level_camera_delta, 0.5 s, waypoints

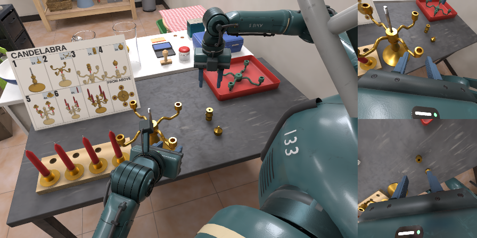R 93 452 617, 0 100 0, 100 0 -9, 49. L -39 471 358, 25 57 78, 95 0 -31, 44. Base. Camera 635, -2 71 70, 100 3 0

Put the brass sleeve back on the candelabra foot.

R510570509500500500500 L507502522500500500500 B500500500
